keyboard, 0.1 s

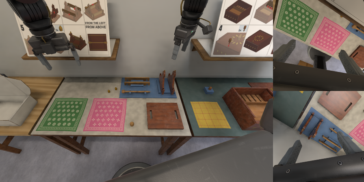R 214 297 500, 0 100 0, -67 0 -75, 90. L -317 293 397, 0 100 0, 97 0 26, 110. Base. Head -15 50. Camera 646, 0 77 64, 100 0 0

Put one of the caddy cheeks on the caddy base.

R> a4 f4 w1 q3 x4
